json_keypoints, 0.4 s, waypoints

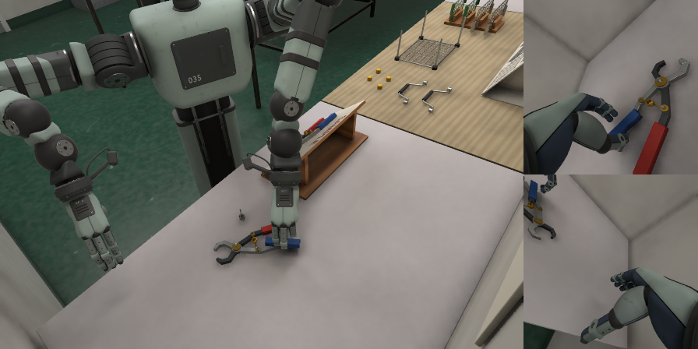R 438 -327 111, 0 -1 -100, 99 11 0, 81, tips 13 -10 103, 18 89 104, 3 89 105, -11 90 102. L 527 2 41, 2 -2 -100, -89 46 -3, 31, tips 13 -18 105, 20 -61 105, 5 -62 105, -8 -34 55. Base. Camera 966 -157 675, -69 21 -69, 39 92 -11
{"right": {"points": [437.8, -325.9, 231.3, 387.7, -332.7, 111.4, 487.7, -321.9, 111.2], "thumb": [12.6, -10.3, 103.3], "index": [17.7, 89.0, 104.3], "middle": [3.3, 89.5, 105.3], "ring": [-10.5, 89.9, 102.2]}, "left": {"points": [523.8, 4.6, 161.4, 504.1, 14.2, 40.7, 549.4, -9.3, 42.2], "thumb": [12.6, -17.8, 104.6], "index": [19.6, -61.1, 105.3], "middle": [5.4, -61.7, 105.2], "ring": [-8.3, -33.7, 55.1]}, "base": [0.0, 0.0, 0.000]}

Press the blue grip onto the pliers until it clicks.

{"right": {"points": [437.7, -326.0, 231.2, 387.5, -332.8, 111.3, 487.5, -322.0, 111.1]}, "left": {"points": [524.4, 3.0, 160.7, 505.9, 15.2, 39.9, 551.2, -10.4, 41.6], "thumb": [13.1, -17.1, 104.5], "index": [19.5, -61.5, 105.3], "middle": [5.4, -62.2, 105.1], "ring": [-8.3, -33.7, 55.2]}, "base": [0.1, 0.0, 0.000]}
